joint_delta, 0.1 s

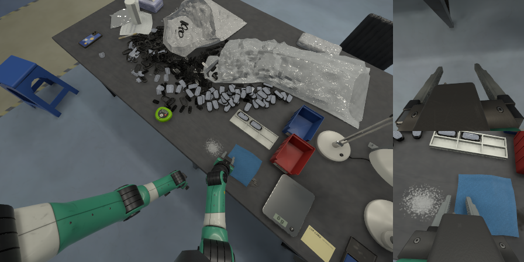R joints -33 29 38 -33 -35 51, 474 16 768, 64 5 -77, 7 -100 0, 36. L joints -17 9 38 0 -47 18, 219 131 606, 0 0 -100, 0 -100 0, 80. Torso joints 332. Base. Camera 242 37 1543, 27 24 -93, 65 -76 0

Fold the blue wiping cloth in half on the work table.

R500508478490512513500 L501500500500500499500
